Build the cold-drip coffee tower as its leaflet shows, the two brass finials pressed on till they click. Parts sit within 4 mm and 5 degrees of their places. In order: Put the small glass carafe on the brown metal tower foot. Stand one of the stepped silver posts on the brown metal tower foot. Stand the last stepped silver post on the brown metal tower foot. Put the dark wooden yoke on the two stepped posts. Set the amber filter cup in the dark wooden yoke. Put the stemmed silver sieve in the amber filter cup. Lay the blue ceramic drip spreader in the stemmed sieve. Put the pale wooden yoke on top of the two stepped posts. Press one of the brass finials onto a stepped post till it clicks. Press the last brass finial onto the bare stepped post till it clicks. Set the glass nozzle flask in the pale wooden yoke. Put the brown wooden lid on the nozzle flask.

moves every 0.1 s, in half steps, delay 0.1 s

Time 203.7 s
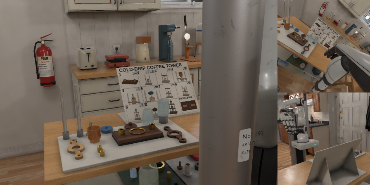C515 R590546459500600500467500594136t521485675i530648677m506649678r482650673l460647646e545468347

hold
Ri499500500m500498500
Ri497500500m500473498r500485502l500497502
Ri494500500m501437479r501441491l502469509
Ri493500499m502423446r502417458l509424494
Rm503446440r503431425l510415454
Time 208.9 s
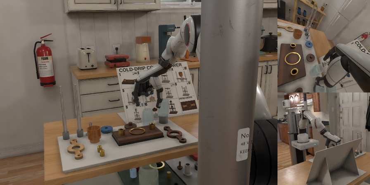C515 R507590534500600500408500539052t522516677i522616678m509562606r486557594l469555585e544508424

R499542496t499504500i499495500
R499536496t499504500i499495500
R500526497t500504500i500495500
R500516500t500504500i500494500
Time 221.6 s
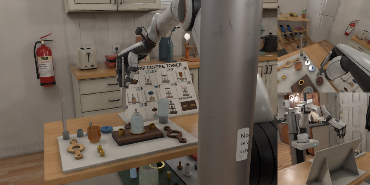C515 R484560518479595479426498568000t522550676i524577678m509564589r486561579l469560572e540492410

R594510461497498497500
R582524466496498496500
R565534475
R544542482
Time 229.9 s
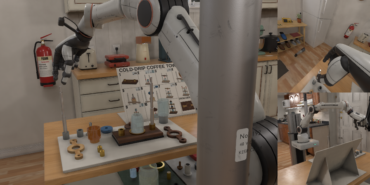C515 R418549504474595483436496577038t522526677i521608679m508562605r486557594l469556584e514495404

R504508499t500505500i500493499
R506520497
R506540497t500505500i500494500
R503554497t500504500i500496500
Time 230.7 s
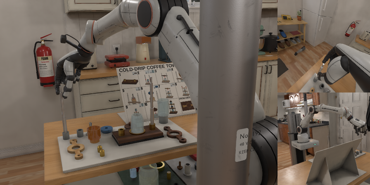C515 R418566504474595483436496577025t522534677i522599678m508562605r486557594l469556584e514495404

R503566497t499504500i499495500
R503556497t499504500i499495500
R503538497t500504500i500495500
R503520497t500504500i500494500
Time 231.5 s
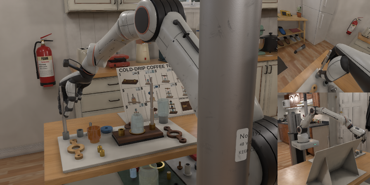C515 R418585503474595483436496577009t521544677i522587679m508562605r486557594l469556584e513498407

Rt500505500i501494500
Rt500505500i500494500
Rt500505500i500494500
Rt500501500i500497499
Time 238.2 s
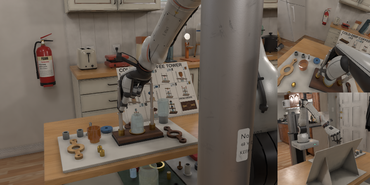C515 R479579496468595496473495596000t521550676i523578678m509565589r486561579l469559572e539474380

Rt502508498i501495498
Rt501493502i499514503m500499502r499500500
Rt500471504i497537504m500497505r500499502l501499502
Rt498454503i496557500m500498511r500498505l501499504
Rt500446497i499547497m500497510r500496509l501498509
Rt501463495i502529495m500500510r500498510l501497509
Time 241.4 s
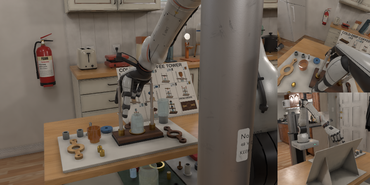C515 R479579496468595496473495596100t521484675i521649676m509562605r486557594l470555585e539474380

R511458489500504497500t500515501i500484501
R518452482499508496500t500510500i500488500
R531460472499516493500t500510500i500488500
R541476462497522489500t500511500i500488500
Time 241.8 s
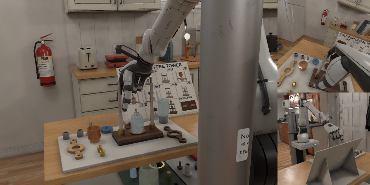C515 R481572494469595497476495597072t522502677i522628678m509562605r486557594l470555585e540472374

R545490455496524484500t500510500i500488499
R547498454496526482500t500509500i500488491
R550506454496528482500t500509498i500492492
R551512452496530482500t500509494i500496491
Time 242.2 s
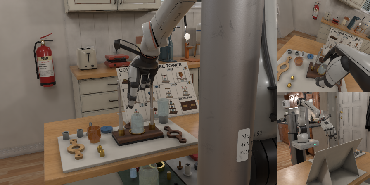C515 R491569486478598500494499600051t522514677i522611675m509562605r486557594l470555585e543469362

R555520459494530480500t500509488
R557526469496532479500t500502500i500497499r500500499l500500499
R564532485496530479500t499495506i500500499r499500500l501500500
R572538502496528482500t500497503r499500500
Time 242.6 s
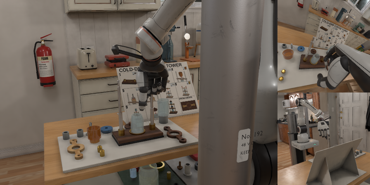C515 R504573477490600502518500598038t522525669i522606667m509562605r486557594l470555584e545468355

R576546526496522487500t500504491r500500501
R573556548497510492500t500507493i500498501r501500499
R569558564t499503494i499500500r501500500
R563556570t500500497i500501500
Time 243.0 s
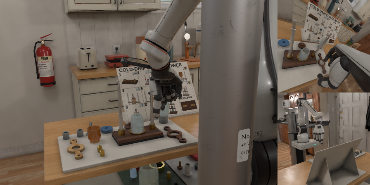C515 R520582482499600500532500595036t522526668i522606666m509562605r486557594l470555585e543469363

R555556567501502499500t500499498
R545560560t500499499
R534556545
R525550531
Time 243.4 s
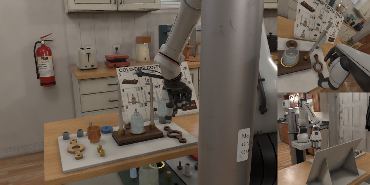C515 R531595496500600499533502594037t522526665i522607666m509562605r486557594l470555585e542473379

R515536518
R507524507
R501512501
hold
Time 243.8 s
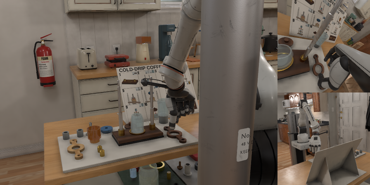C515 R535604502500600499533501594037t522526665i522607666m509562605r486557594l470555585e542477387

hold
R500500497
R500510497
R501520499
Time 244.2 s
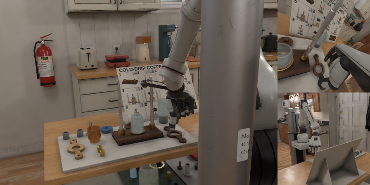C515 R535605502500600500533500594037t522526665i522607666m509562605r486557594l470555585e541477388

R500530500
R499532499
R499526499
R500512500
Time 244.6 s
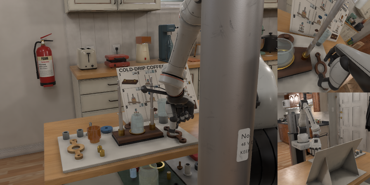C515 R534611502500600500533500594037t522526665i522607666m509562605r486557594l470555585e541479391

R500502500
R500500497
hold
Ri500499500
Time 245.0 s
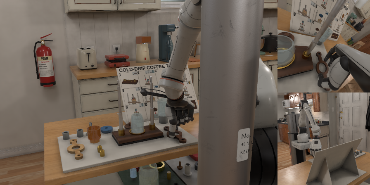C515 R534613502500600500533500594037t522526665i522607666m509562605r486557594l470555585e540479392

Rt500505499i500495499
R501500499t500506499i500494499m500500498r499500498l500500498
R501502499m500500497r499501497l500501497
Rm500500497r500501497
Rm500500498r500501498
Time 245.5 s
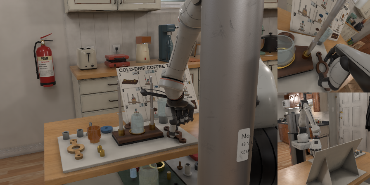C515 R534613502500600500533500594034t521528664i521605666m509562602r486558591l470556582e540479392

R503502497m500500498r500500498l500500499
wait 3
R503500497
R503498497
R501496499
R500496497
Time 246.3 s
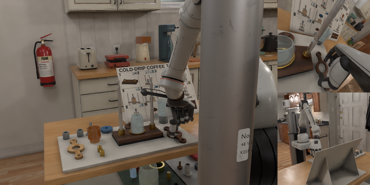C515 R534612502500600500533500594033t522529664i521604666m509562600r486557589l469556581e541479392

R501492499
R501488499t500502499i500498499l501500499
R501482499t500503499i500497499m500500499r500501499
R500480497t501504499i501496499m500500498r500501498
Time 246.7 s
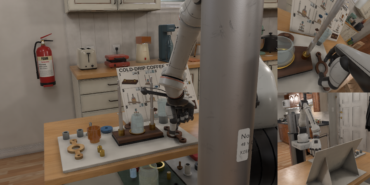C515 R534611502500600500533500594030t522531664i522602666m509562600r486557589l470556581e541479391

R501482499t501505498i501495498l500500499
R500486500t501506498m500500498r500500498l500500498
R501492499i501494498
Rt500507498i501493498m500500498r500501498l500501499
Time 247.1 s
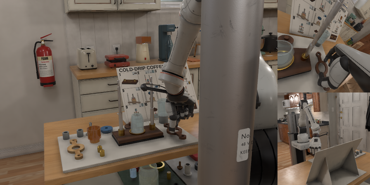C515 R534608502500600500533500594030t522531663i522603665m509562598r486558587l470556579e541478389

R501498499t500508497i501492497l500501499
Rt500509497i501491497m500501498r500501498
R501496499t500510497l501500498
R500488497i502490497m500501498r499500498
R499478499t501512497i502489497m500500498r499501498
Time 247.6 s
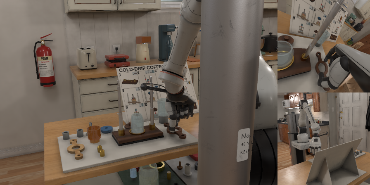C515 R534607502500600500533500594031t522530663i522603665m509563596r486559585l469557577e541478389

R499462499i502488496m500500498l500501499
R499446499t501513496m500500498r500501498l500501499
R500424497t501514496i502487496m500500498l500501498
R501408496
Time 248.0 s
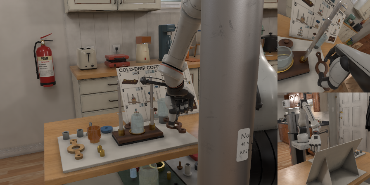C515 R534600502500600500533500594031t522530663i522603664m509563593r486560583l469558575e542476385

R500396494t500515496i502485495m500501498r500501498
R499388496t501516495l501500499
R499386501
R499388504499496499500
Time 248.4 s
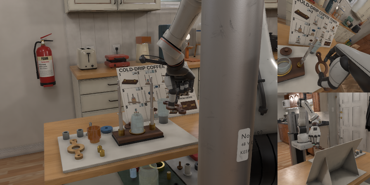C515 R534578501500600501533499594032t522530663i522603664m509564591r486560581l469559574e543472374

R494400503499486499500i503484495m500500499r499501498l500501499
R490412499499474501500
R489430497499466501500
R486446497500464500500
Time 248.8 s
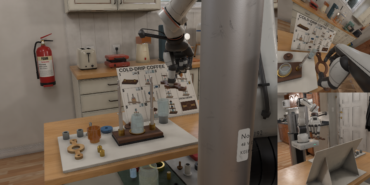C515 R532556502500600500523499597032t522530663i522602665m509564590r485561580l469560573e545470368

R484458499500462500500
R484464501499462501500
R483468500500462503500
R477468500500462503500
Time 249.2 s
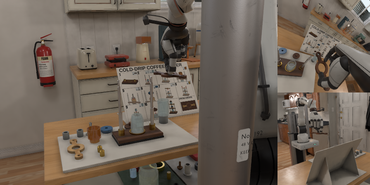C515 R529546502501600500495500600032t522530663i523603665m509564590r485561579l469560572e546470366

R475472497500462503500
R473476498500464503500
R467476498500462503500
R466478497499462501500
